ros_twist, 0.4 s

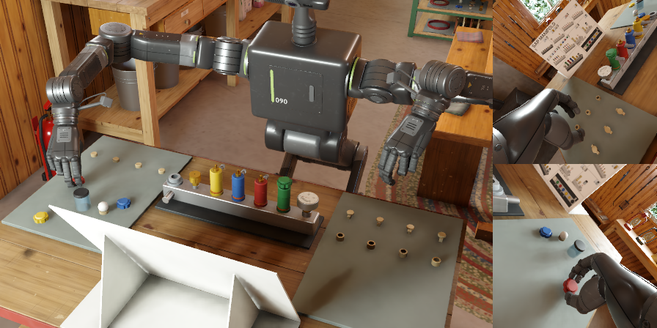R 565 -422 31, 0 0 -100, 89 45 0, 25, tips 15 26 124, 24 66 125, 6 65 125, -10 40 62, -21 40 56. L 440 334 163, 0 0 -100, -93 38 0, 29, tips 15 -25 124, 23 -68 125, 6 -69 125, -10 -40 66, -22 -39 60. Base. Camera 1540 442 896, -77 -32 -56, -38 92 0

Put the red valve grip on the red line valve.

right_twist: {linear: {x: -0.021, y: 0.166, z: 0.107}, angular: {x: 0.01, y: 0.00, z: 0.02}}
right_gripper: {position: 0.009}
right_thumb: {thumb_x: 0.000, thumb_y: -0.001, thumb_z: 0.003}
right_index: {index_x: 0.000, index_y: 0.000, index_z: 0.000}
right_middle: {middle_x: 0.000, middle_y: 0.000, middle_z: 0.000}
right_ring: {ring_x: 0.000, ring_y: 0.003, ring_z: -0.008}
right_little: {little_x: -0.001, little_y: 0.000, little_z: -0.007}
left_twist: {linear: {x: 0.000, y: 0.000, z: 0.000}, angular: {x: 0.00, y: 0.00, z: 0.00}}
left_gripper: {position: 0.028}
left_thumb: {thumb_x: 0.000, thumb_y: 0.000, thumb_z: 0.000}
left_index: {index_x: 0.000, index_y: 0.000, index_z: 0.000}
left_middle: {middle_x: 0.000, middle_y: 0.000, middle_z: 0.000}
left_ring: {ring_x: 0.000, ring_y: 0.000, ring_z: 0.000}
left_little: {little_x: 0.000, little_y: 0.000, little_z: 0.000}
cmd_vel: {linear: {x: 0.000, y: 0.000}, angular: {z: 0.000}}
